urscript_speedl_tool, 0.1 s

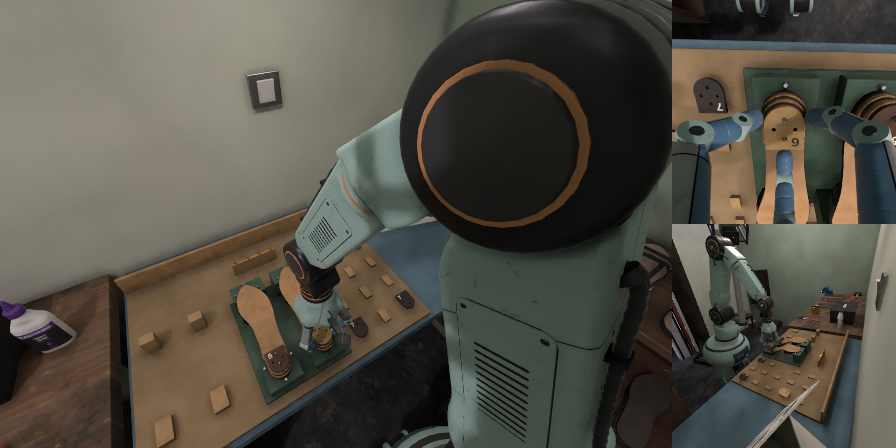R -33 588 292, 1 100 -1, -100 1 -4, 47, tips 0 -31 147, 28 16 146, -26 16 146. Base. Camera 676, 0 68 73, 100 0 0

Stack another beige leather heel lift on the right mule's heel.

speedl(in_tool([0.000, 0.000, 0.000, 0.00, 0.00, 0.00]), a=5)
rq_move(155)
set_thumb([0.000, 0.000, 0.000])
set_index([-0.019, -0.005, 0.000])
set_middle([0.000, 0.000, 0.000])
set_base([0.000, 0.000, 0.00])
